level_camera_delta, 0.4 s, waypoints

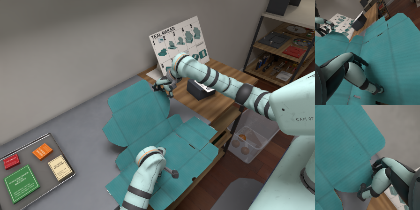R 24 581 677, 7 100 -5, -80 8 60, 26, tips 13 13 90, 13 66 91, 5 37 62. L 11 708 417, 1 100 2, -19 2 -98, 48, tips 17 4 104, 13 -75 107, 5 -37 63. Base. Camera 1575, 0 68 73, 100 0 0

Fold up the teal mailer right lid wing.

R500500500500500500499t500500500i500499499m500500500 L484482491499491500507t496503500i500490498m500500500 B500500500
